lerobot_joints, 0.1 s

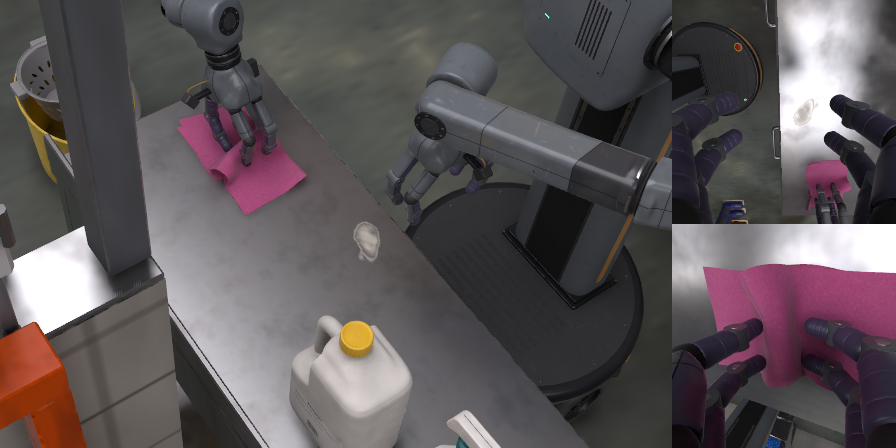R joints 67 68 -80 90 -79 73 -77, 585 -273 868, -3 34 -94, 6 -94 -34, 41, tips 22 -30 176, 22 30 175, -22 30 176, -22 -30 176. L joints 114 48 -107 116 -75 84 63, 456 79 1039, 0 0 -100, 100 -4 0, 94, tips 22 56 176, 22 -57 176, -22 -57 176, -22 57 176. Torso joints 635. Camera 1271 787 2453, -37 -43 -82, -82 58 7
{"right_j1.pos": 66.6, "right_j2.pos": 68.3, "right_j3.pos": -80.4, "right_j4.pos": 90.1, "right_j5.pos": -78.8, "right_j6.pos": 72.8, "right_j7.pos": -76.8, "right_grip.pos": 27, "right_thumb_x.pos": 22.3, "right_thumb_y.pos": -30.0, "right_thumb_z.pos": 176.4, "right_index_x.pos": 22.1, "right_index_y.pos": 30.3, "right_index_z.pos": 175.5, "right_middle_x.pos": -22.1, "right_middle_y.pos": 30.1, "right_middle_z.pos": 175.7, "right_ring_x.pos": -22.1, "right_ring_y.pos": -30.3, "right_ring_z.pos": 176.1, "left_j1.pos": 113.8, "left_j2.pos": 47.9, "left_j3.pos": -107.4, "left_j4.pos": 115.8, "left_j5.pos": -75.5, "left_j6.pos": 83.9, "left_j7.pos": 62.7, "left_grip.pos": 62, "left_thumb_x.pos": 22.4, "left_thumb_y.pos": 56.3, "left_thumb_z.pos": 176.1, "left_index_x.pos": 22.1, "left_index_y.pos": -56.7, "left_index_z.pos": 176.0, "left_middle_x.pos": -22.1, "left_middle_y.pos": -56.9, "left_middle_z.pos": 176.2, "left_ring_x.pos": -22.1, "left_ring_y.pos": 56.6, "left_ring_z.pos": 176.1, "t1.pos": 635.1}

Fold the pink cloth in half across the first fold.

{"right_j1.pos": 66.0, "right_j2.pos": 68.2, "right_j3.pos": -80.7, "right_j4.pos": 89.3, "right_j5.pos": -78.3, "right_j6.pos": 72.5, "right_j7.pos": -77.7, "right_grip.pos": 38, "right_thumb_x.pos": 22.3, "right_thumb_y.pos": -30.2, "right_thumb_z.pos": 176.4, "right_index_x.pos": 22.1, "right_index_y.pos": 45.1, "right_index_z.pos": 178.4, "right_middle_x.pos": -22.1, "right_middle_y.pos": 45.1, "right_middle_z.pos": 178.7, "right_ring_x.pos": -22.1, "right_ring_y.pos": -30.5, "right_ring_z.pos": 176.2, "left_j1.pos": 112.6, "left_j2.pos": 42.7, "left_j3.pos": -106.9, "left_j4.pos": 112.0, "left_j5.pos": -75.4, "left_j6.pos": 83.5, "left_j7.pos": 64.0, "left_grip.pos": 59, "left_thumb_x.pos": 22.4, "left_thumb_y.pos": 53.3, "left_thumb_z.pos": 176.1, "left_index_x.pos": 22.1, "left_index_y.pos": -53.7, "left_index_z.pos": 176.0, "left_middle_x.pos": -22.1, "left_middle_y.pos": -52.9, "left_middle_z.pos": 176.2, "left_ring_x.pos": -22.1, "left_ring_y.pos": 53.6, "left_ring_z.pos": 176.1, "t1.pos": 634.5}
